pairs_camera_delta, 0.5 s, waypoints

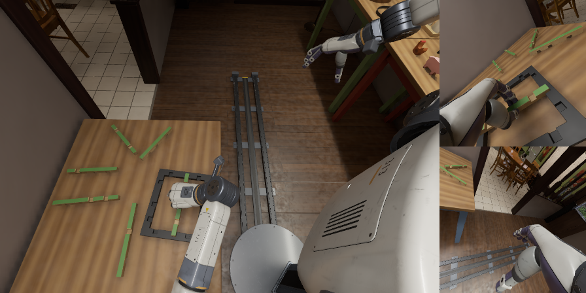R 346 -254 694, -3 51 86, -76 -57 31, 96, tips 15 -12 123, 21 106 124, 4 106 125, -13 107 122, -28 104 102. L -128 174 707, -18 46 87, 97 22 8, 8, tips 15 -38 122, 22 -61 125, 7 -61 124, -10 -43 56, -22 -42 51. Base. Camera 733, 3 -51 -86

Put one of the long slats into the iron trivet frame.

R: position x=+0 y=+0 z=+0 | L: position x=-5 y=+3 z=+2 rotation rx=+0.3 ry=+4.4 rz=-2.2 grip=-8 thumb thumb_x=+2 thumb_y=-21 thumb_z=-9 index index_x=-1 index_y=+13 index_z=-5 middle middle_x=-1 middle_y=+10 middle_z=-5 ring ring_x=+0 ring_y=+0 ring_z=+0 little little_x=+0 little_y=+0 little_z=+0 | base forward=+0 left=+0 turn_left=+0.0
